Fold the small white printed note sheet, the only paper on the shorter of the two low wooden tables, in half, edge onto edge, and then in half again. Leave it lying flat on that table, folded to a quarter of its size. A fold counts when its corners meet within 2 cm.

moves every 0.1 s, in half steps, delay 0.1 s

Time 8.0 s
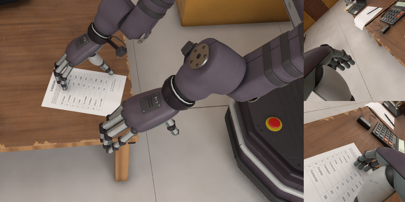C555 R466773459508600503406509466114t515475637i521609641m504608641r487610636l472611618e548649477 L503712378500600500599500514114t515524637i521391641m504391640r487390636l472389618e604600375

Rm501501500
hold
R504498499
R503490500m501501500
R504484496501506496500
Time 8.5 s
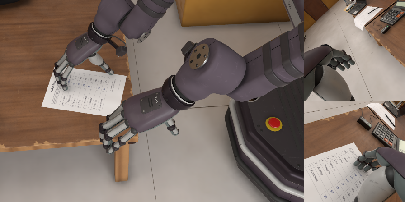C555 R466773459509600503407509466114t515475637i521609641m504609641r487610636l472611618e548649478 L503712378500600500599500514114t515524637i521391641m504391640r487390636l472389618e604600375

R501484490501520496500m500501500
R501486482500534500500m499500500
R503494477500544503500
R503500475500548508500
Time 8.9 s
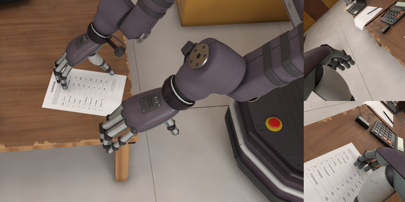C555 R466772458511599502404511473114t515475637i521609641m505610641r487610636l472611618e549648475 L503712378500600500599500514114t515524637i521391641m504391640r487390636l472389618e604600375

R501502473500550514500
R498508473500546517500
R497512475502542518500
R497512480502532516500
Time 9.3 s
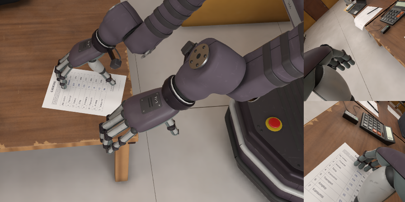C555 R466773454506600500400506498114t515475637i521609641m504610641r487610636l472611618e557654457 L503712378500600500599500514114t515524637i521391641m504391640r487390636l472389618e604600375

hold
hold
hold
hold
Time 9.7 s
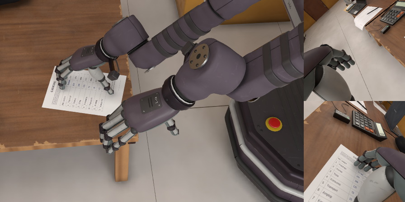C555 R466774451500600500401500512114t515475637i521609641m504610641r487610636l472611618e564661447 L503712378500600500599500514114t515524637i521391641m504391640r487390636l472389618e604600375

hold
hold
R500502500
R500506500
R500510500
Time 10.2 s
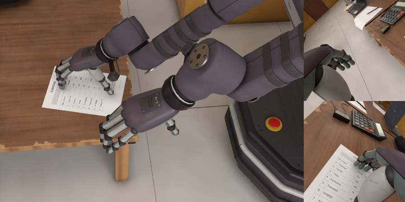C555 R466775451500600500401500512114t515475637i521609641m504610641r487610636l472611618e564662446 L503712378500600500599500514114t515524637i521391641m504391640r487390636l472389618e604600375

R501512501
R501514501
hold
hold
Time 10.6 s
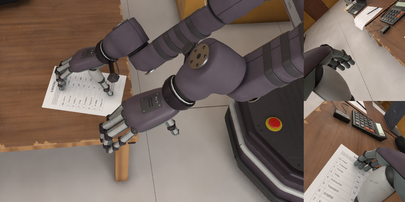C555 R465775451499600500401499512114t515475637i521609641m504609640r487610636l472611618e564664446 L503712378500600500599500514114t515524637i521391641m504391640r487390636l472389618e604600375

hold
Rm500502501
hold
hold
Rt500510503i500488500m500487501r500488500l501491503
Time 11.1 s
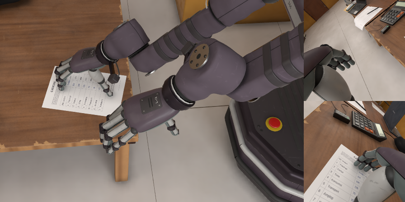C555 R465776451498600501401498512114t515475637i521609641m504608640r487610636l472611618e565665445 L503712378500600500599500514114t515524637i521391641m504391640r487390636l472389618e603600375

R504508504499498496500t500511503l501490503
Rt500511502i500489500r500488500l500489501
Rt500516501i500488500m501487500r500488500l500489500
R506508503499500496500t500513500i500488500m500488500r500488500l500489499
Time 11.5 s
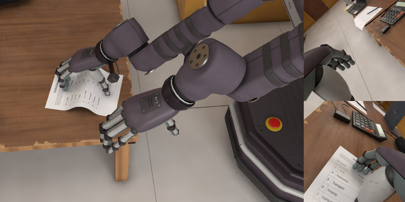C555 R465775451499600500401499512099t515484639i521597641m504599640r488597636l473599621e564664446 L503712378500600500599500514114t515524637i521391641m504391640r487390636l472389618e603600375

Rt500513500i500489500m500488500r500495500l500496500
Rt500506501i500497500m500499500r500496500l500496500
R504510504500500497500t501510501i500494500m500498500r500496500l500495500
Rt501515501i500491500m500496500r500494500l500493500
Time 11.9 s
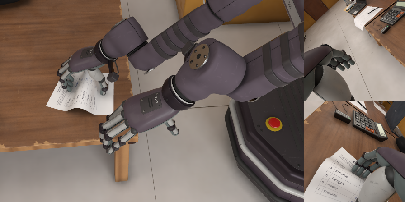C555 R465775451500600500401500512077t515496640i521588640m504588640r488588636l473590621e563663447 L503712378500600500599500514114t515524637i521391641m504391640r487390636l472389618e603600375

hold
Rt500513500i500492500m500496500r500497500l500497500
Ri500495500m500497500r500496500l500496500
Rt500505500r500495500l500496500
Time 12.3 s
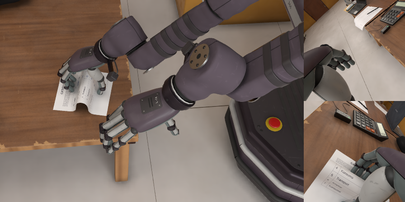C555 R465775451501600500401501511061t515505640i521581640m504583640r488582636l473584621e563662448 L503712378500600500599500514114t515524637i521391641m504391640r487390636l472389618e603600375

R506510503t500501500i500498500m500498500l500496500
R506508503i500498500m500498500r500496500l500497500
Rt500499500l500497500
Rr500497500
